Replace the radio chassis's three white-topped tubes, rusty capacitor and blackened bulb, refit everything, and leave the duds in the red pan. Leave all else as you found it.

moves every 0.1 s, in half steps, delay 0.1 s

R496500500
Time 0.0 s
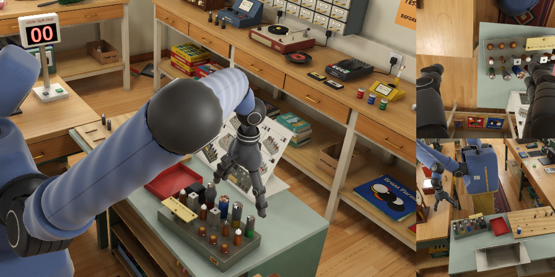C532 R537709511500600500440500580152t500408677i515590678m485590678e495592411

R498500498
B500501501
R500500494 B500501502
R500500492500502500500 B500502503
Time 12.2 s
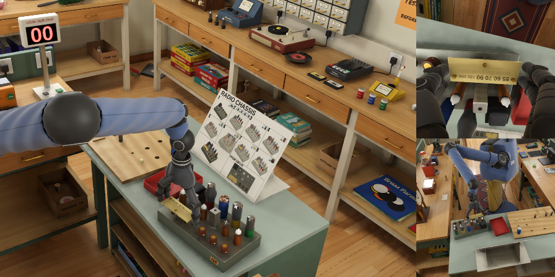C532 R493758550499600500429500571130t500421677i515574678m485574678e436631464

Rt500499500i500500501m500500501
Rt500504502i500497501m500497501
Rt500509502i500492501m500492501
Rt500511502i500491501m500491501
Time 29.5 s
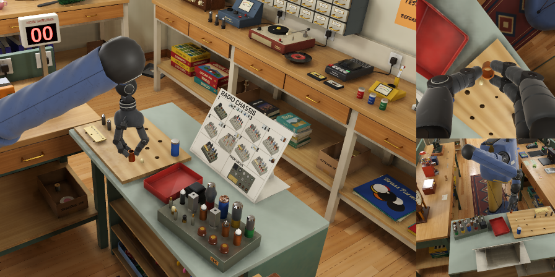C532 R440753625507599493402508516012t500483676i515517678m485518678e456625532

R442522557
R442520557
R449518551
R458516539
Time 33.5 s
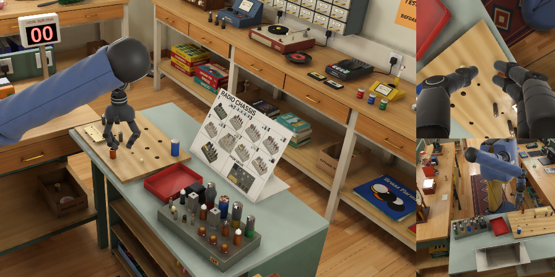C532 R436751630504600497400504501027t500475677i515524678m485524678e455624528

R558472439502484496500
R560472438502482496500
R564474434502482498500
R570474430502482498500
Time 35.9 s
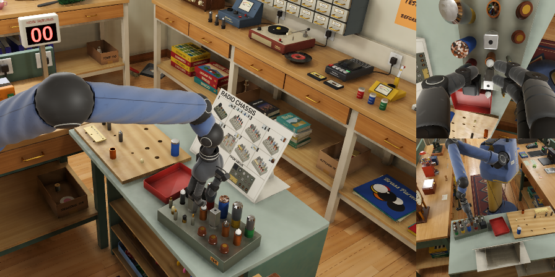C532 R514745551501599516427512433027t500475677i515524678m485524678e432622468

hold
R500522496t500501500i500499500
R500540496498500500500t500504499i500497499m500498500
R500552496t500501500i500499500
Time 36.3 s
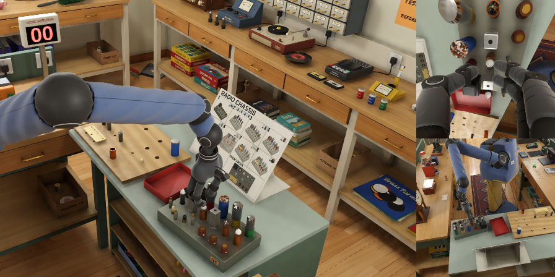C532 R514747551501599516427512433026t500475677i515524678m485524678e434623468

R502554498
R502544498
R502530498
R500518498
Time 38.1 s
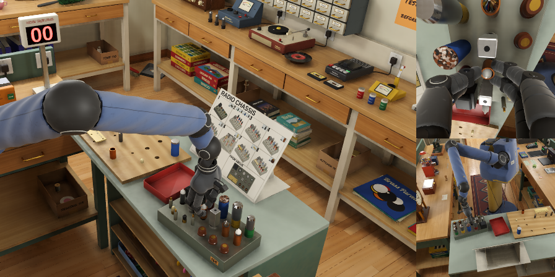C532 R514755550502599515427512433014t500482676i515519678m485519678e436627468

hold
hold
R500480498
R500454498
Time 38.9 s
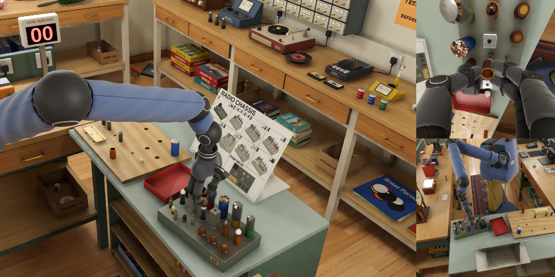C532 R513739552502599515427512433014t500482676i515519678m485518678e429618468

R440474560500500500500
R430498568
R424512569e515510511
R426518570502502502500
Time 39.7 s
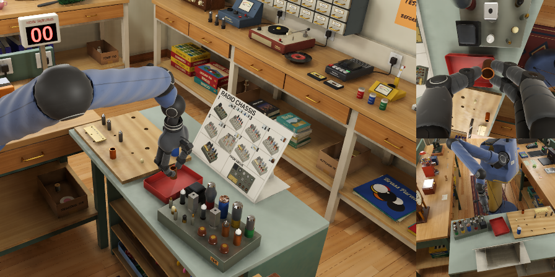C532 R482738582503599515426512434014t500482676i515519678m485518678e434620473

R426530566
R426530568502502500500
R428532570
R429534572
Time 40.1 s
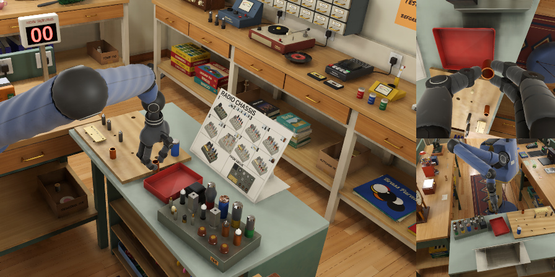C532 R466744597503599515426513434014t500482676i515519678m485518678e442624482

R429534574502500502500
R429532572
R428532568502502502500
R426532566
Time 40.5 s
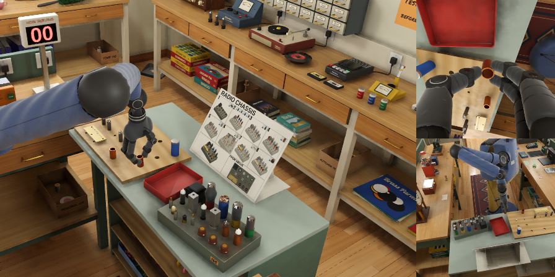C532 R450751614503599515425512435014t500482676i515519678m485518678e453631497

R428534566
R436532560
R451528547
R466520530
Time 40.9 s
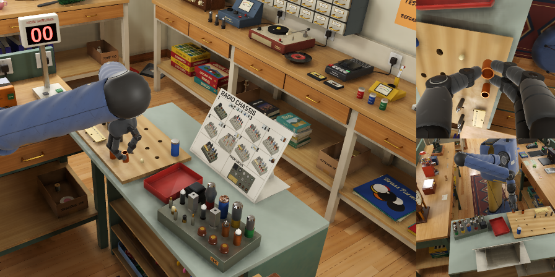C532 R434758628503599516425512435014t500482676i515519678m485518678e462641513

R485512513
hold
hold
hold
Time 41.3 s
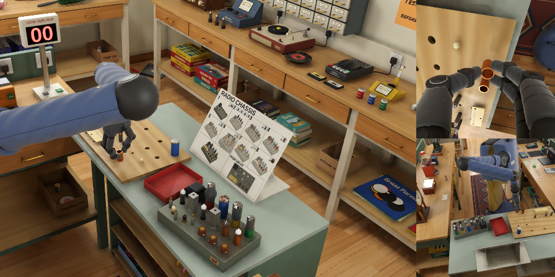C532 R431759631502599516425512435014t500482676i515519678m485518678e464643516

R502502498
hold
R504510498496500502500t500509497m500491496
R506518496492500505500
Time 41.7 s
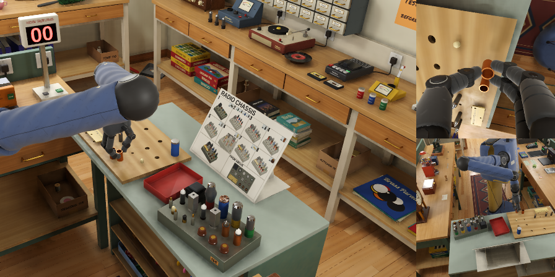C532 R431760631502599515425511435014t500482676i515519678m485518678e464644518

R506528498492500507500
R506532496492500505500
R504530496
R502522496
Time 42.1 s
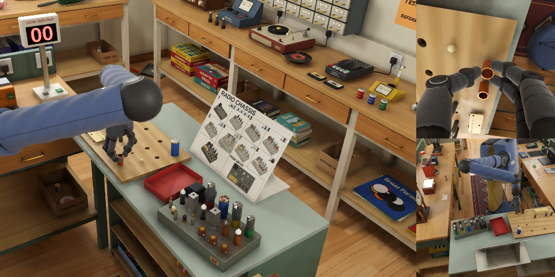C532 R432766631498600509424504435014t500481676i515518678m485518677e466648522

R502512496
hold
hold
Rt500505499i500495499m500496499
Rt500499500i500500501m500499500
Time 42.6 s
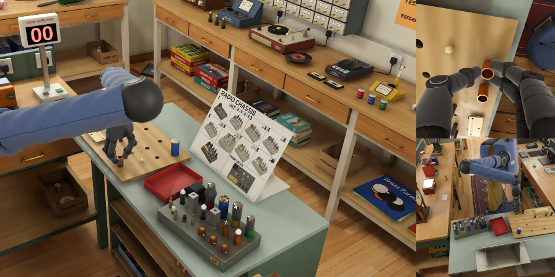C532 R432767631498600509424505435014t500481676i515518678m485518677e466648522

Rt500498500i500502500m500501500
Rt500497500i500503500m500503500
Rt500497500i500504500m500504500
Ri500503500
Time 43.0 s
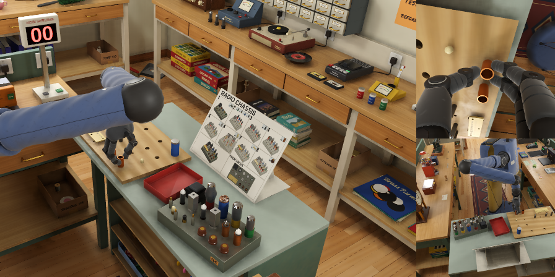C532 R432767631498600509424504435019t500478676i515521678m485520677e467648523

R502500496t500498500i500503500
Rt500498500m500501500
R502492496m500501500
R504476496
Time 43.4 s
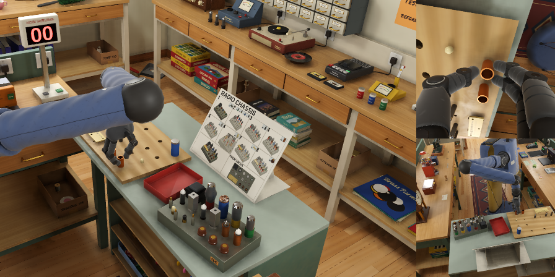C532 R432767631498600509424505435025t500476676i515524678m485523677e466648522

R513458487500502500500t500499500m500501500
R530446468500504500500
R549446449498506502500
R564456438498508502500
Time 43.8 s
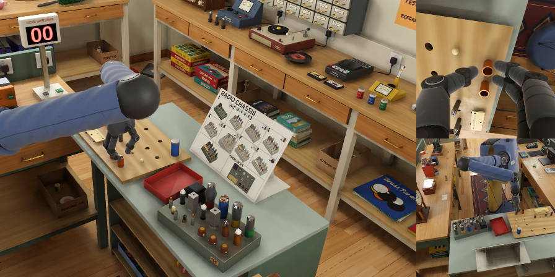C532 R436757627498600509423505436027t500475676i515524678m485523678e461639512

R572466432498508500500
R575470426498508500500
R575474424498508502500
R575478426498510502500
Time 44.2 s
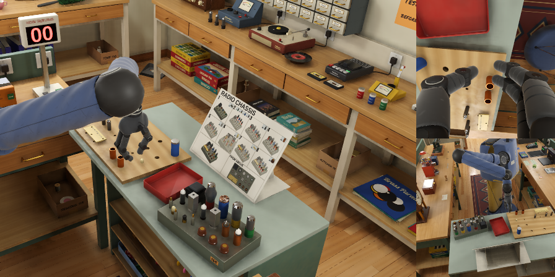C532 R451749612498600508419503441027t500475676i515524678m485524678e452630496

R575480426498510500500
R577478427498508500500
R575478426498508500500
R575482426498510500500
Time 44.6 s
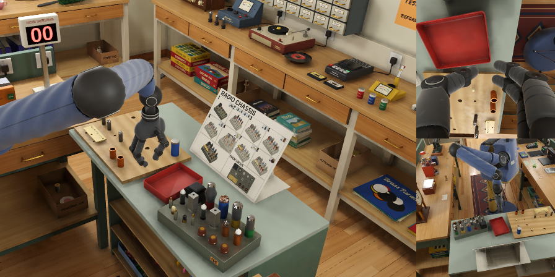C532 R467743597497600508415502447027t500475676i515524678m485524678e444625484

R575484426498510500500
R577486427498510500500
R577488425498510500500
R579488425498508500500
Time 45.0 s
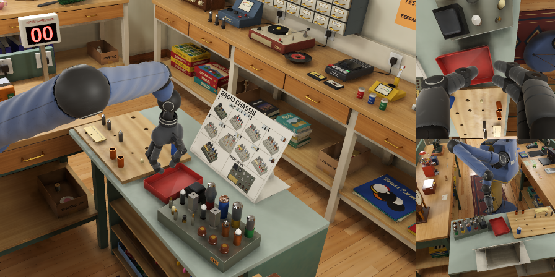C532 R483739581497600507412501453027t500475676i515524678m485524678e438621477

R579488425498508500500
R577490423496510500500
R575492420496510500500
R575492418498510500500
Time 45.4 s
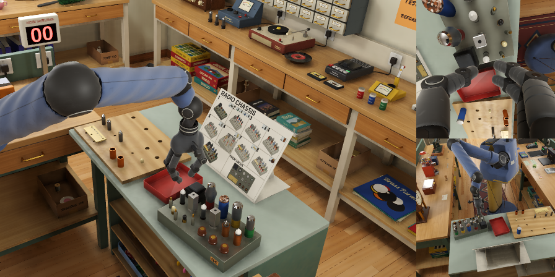C532 R500736564496600506409499460027t500475676i515524678m485524678e434618475

R575492420498510500500
R575496424498508500500
R575502428498508500500
R575506426498510500500
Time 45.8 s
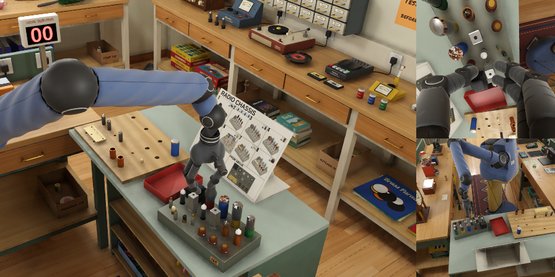C532 R516734547496600505406498466027t500475676i515524678m485524678e435618476

R577508425498510500500
R577510427498510500500
R572520432498508500500
R568532436498508500500
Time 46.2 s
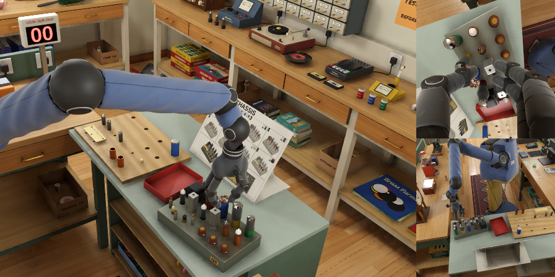C532 R532735532495600505404497473027t500475676i515524678m485524678e439621481

R553540447498508500500
R532544468
R515534485
R504518496
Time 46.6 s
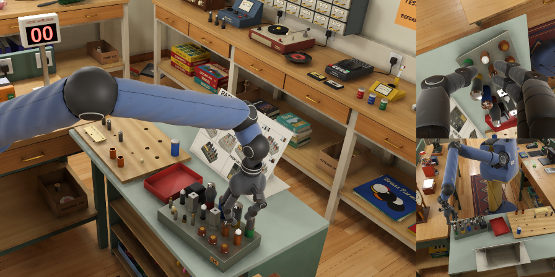C532 R542743523495600505403496477027t500475676i515524678m485524678e444626483

R500506498
hold
hold
R502522496t500501500i500498499
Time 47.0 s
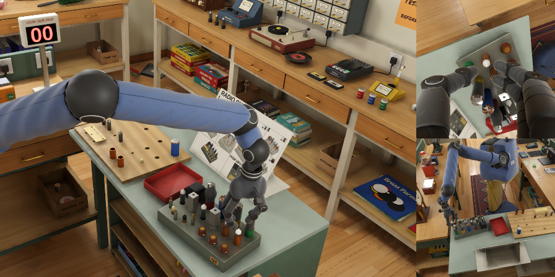C532 R542744523495600504403496477027t500475676i515524678m485524678e444626482

R502542496500500498500t500505499i500495499m500497500e514522497
R502556496t500501500i500498499m500499500
R502558498t500505499i500495499m500496499
R502548500t500499501i500501501m500500501
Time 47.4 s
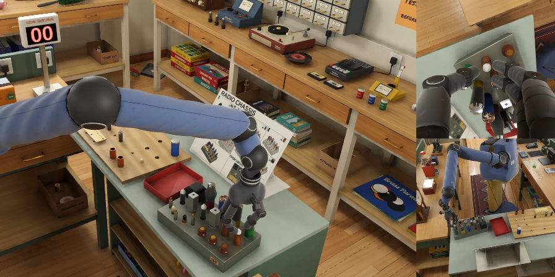C532 R542752522496600504403497477022t500477676i515521677m485522677e446632480

R502532500i500502501m500501501
R500516498
hold
Rt500499500
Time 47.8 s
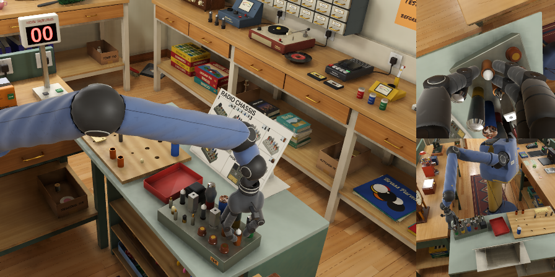C532 R542758523496600504403497477023t500477677i515522678m485522678e447633479

hold
Rt500505500i500495500m500495500
hold
Rt500505500i500494500m500494500
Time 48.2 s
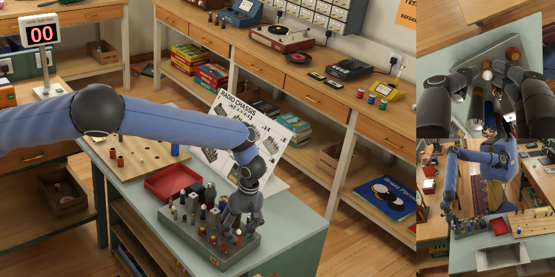C532 R542758523496600504403497477017t500480677i515519678m485519678e447633479

Ri500494500m500498500
Rt500504498i500497498m500497498
Rt500509496i500494497m500493497
Rt500512495i500492496m500491496
hold
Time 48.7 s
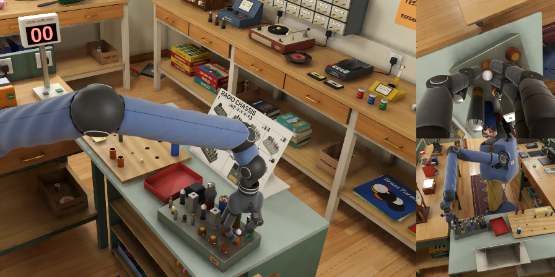C532 R542758523496600504403497477013t500482676i515517678m485518678e447633479

Rm500491497
R502500498
R502498498
R502494498
R500490496
R500492496
R500494498
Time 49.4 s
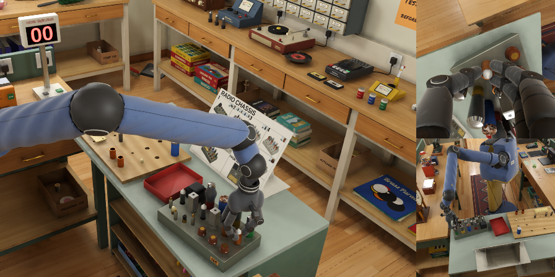C532 R542756522496600504403497477012t500482676i515517678m485518678e446632479

hold
hold
R502504498
hold
R502500498
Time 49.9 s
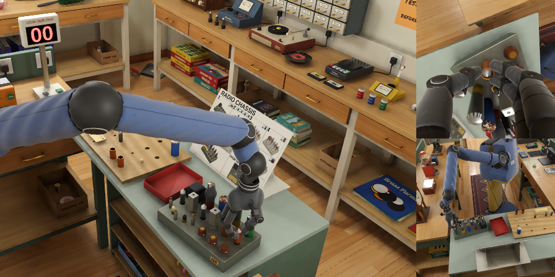C532 R542755523496600504403497477012t500482676i515517678m485517678e446632480

R502482498
R504460498
R504438498
R498426502
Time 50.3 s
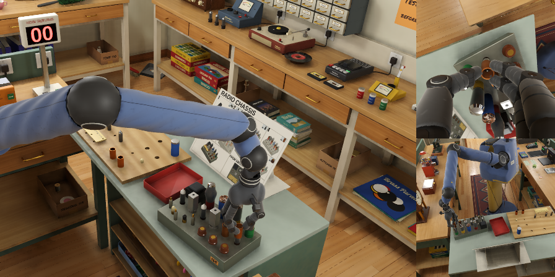C532 R542746523496600504403497477012t500482676i515517678m485517678e444627481

R475428522e479458513
R449444547500500502500e474462502
R432464560e476470497
R426482568
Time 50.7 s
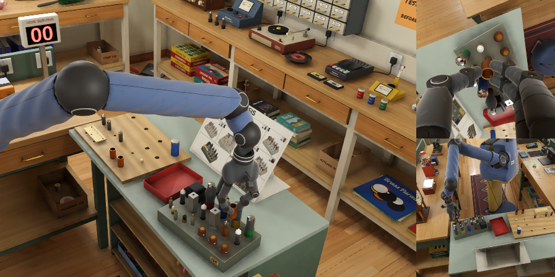C532 R532733532496600504403497477012t500482676i515517678m485517678e437619479

R424496569500502502500
R423504573
R425506574
R425508572
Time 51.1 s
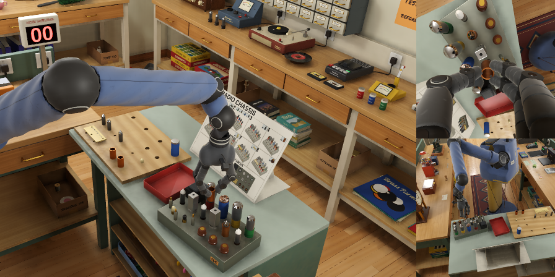C532 R515732548497600503403498478012t500482676i515517678m485517678e434617476

R423512571
R423518571502502502500
R423520573
R423522571
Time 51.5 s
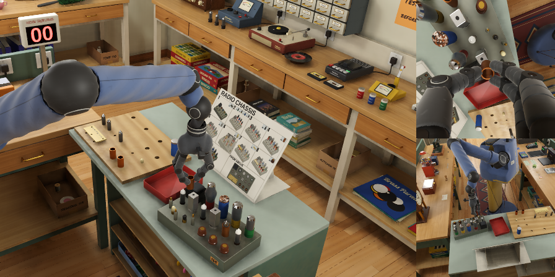C532 R498734564497600503402498479012t500482676i515517678m485517678e435619475

R428524570
R432526570
R431526574502502502500
R429526574
